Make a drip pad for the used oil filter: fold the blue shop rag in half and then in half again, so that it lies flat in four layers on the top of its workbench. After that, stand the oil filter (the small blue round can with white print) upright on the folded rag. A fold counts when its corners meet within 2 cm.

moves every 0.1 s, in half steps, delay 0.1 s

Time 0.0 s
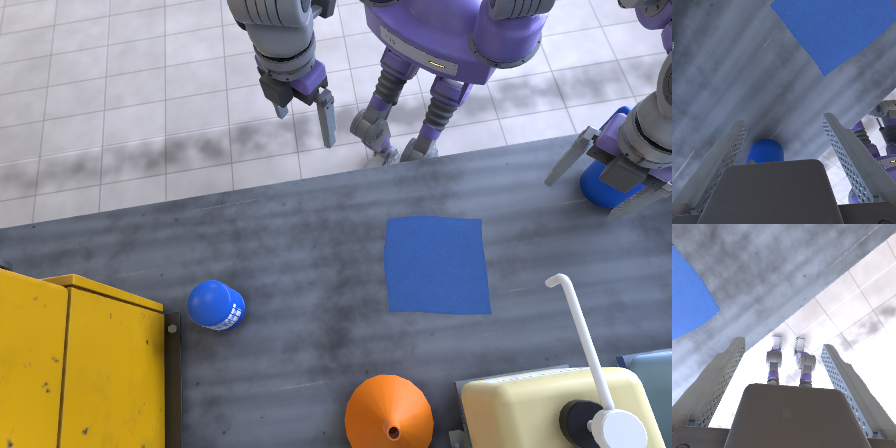C569 R479638338500600500420500560080e498610430 L575640307500600500420500560080e576588410

hold
R500494500e500492500 L500494500
R499478498e499474503 L499478498e500480500
R498458496e499440512 L498460496e497458499
R498446496e498414519 L496448497e496442502
R496448495500500500500e497412521 L496450497500500500500e495442504
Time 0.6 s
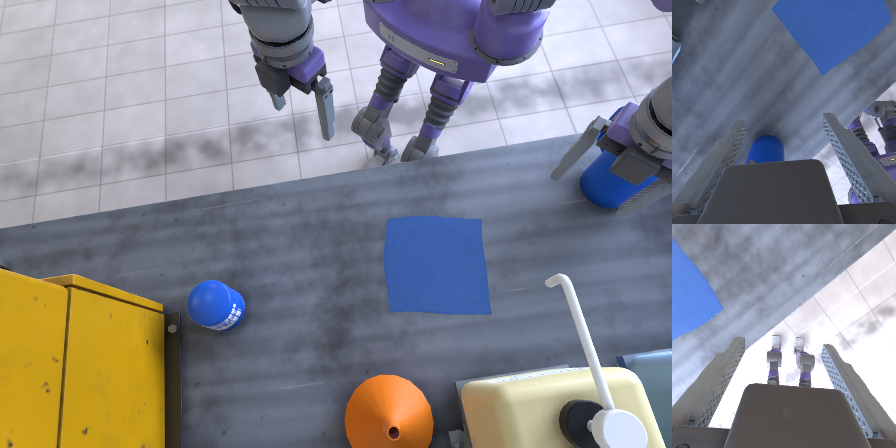C569 R478630337500600500420500560080e497601430 L574632307500600500420500560080e575581409

R499454498e497410526 L500454500e495444504
R504470503e498406534 L504468503e494444507
R504492505e500434529 L504490503e497462508
R502504504 L502502504
hold
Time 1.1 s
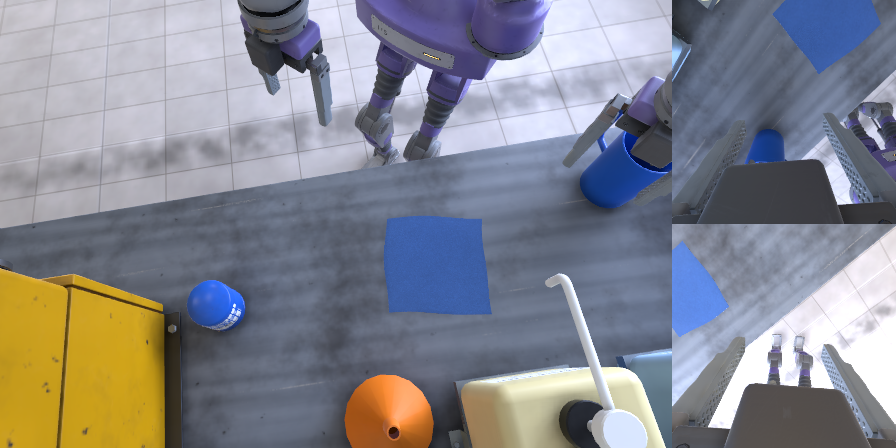C569 R478623337500600500420500560080e497583436 L574625306500600500420500560080e574570410

L504496503
hold
R497500495500498500482 L496500495500500500482
R508522483499478498500 L488520493500510500500
R526546470496454497500 L481544492500522500500
